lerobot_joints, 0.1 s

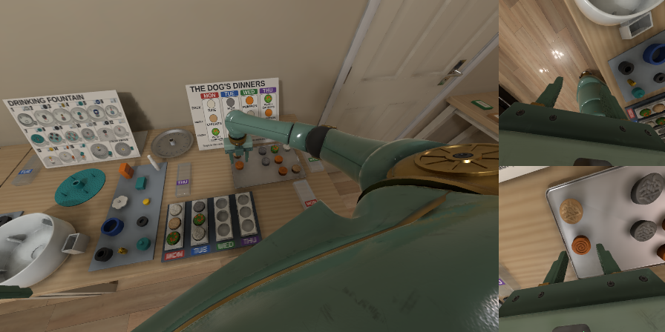R joints 51 31 -58 71 87 -102 86, 508 -252 58, -1 1 -100, -39 -92 0, 53. L joints 103 81 -125 112 -121 79 -147, 349 432 160, 0 0 -100, 40 -91 0, 69. Torso joints 458. Base. Camera 94 -40 637, 50 -32 -80, -54 -84 0
{"right_j1.pos": 50.5, "right_j2.pos": 31.0, "right_j3.pos": -58.4, "right_j4.pos": 70.6, "right_j5.pos": 87.0, "right_j6.pos": -101.8, "right_j7.pos": 86.1, "right_grip.pos": 48, "left_j1.pos": 103.2, "left_j2.pos": 81.4, "left_j3.pos": -124.8, "left_j4.pos": 112.1, "left_j5.pos": -120.6, "left_j6.pos": 78.8, "left_j7.pos": -146.5, "left_grip.pos": 63, "t1.pos": 458.3, "forward.pos": 0.0, "left.pos": 0.0, "turn_left.pos": 0.0}

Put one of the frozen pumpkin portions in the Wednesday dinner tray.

{"right_j1.pos": 50.2, "right_j2.pos": 30.8, "right_j3.pos": -58.5, "right_j4.pos": 70.3, "right_j5.pos": 86.4, "right_j6.pos": -101.2, "right_j7.pos": 85.8, "right_grip.pos": 48, "left_j1.pos": 103.2, "left_j2.pos": 81.4, "left_j3.pos": -124.8, "left_j4.pos": 112.1, "left_j5.pos": -120.6, "left_j6.pos": 78.8, "left_j7.pos": -146.5, "left_grip.pos": 63, "t1.pos": 458.3, "forward.pos": 0.0, "left.pos": 0.0, "turn_left.pos": 0.0}
